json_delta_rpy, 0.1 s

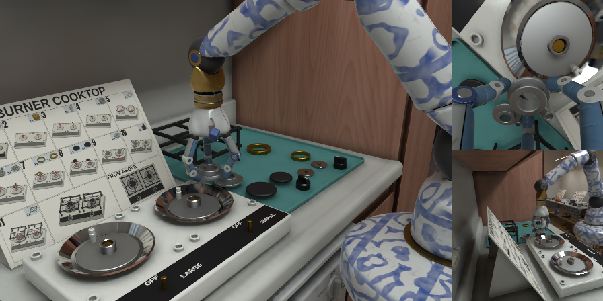R 532 101 98, 0 -1 -100, 95 32 0, 55, tips 0 -34 147, 31 18 146, -31 19 146. Base. Camera -45 715 472, 61 -71 -36, -76 -65 -2

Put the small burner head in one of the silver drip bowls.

{"arm": {"position": {"x": -4.8, "y": 19.5, "z": 1.8}, "rotation": {"roll": -0.1, "pitch": 0.0, "yaw": 0.2}, "grip": 0.28}}
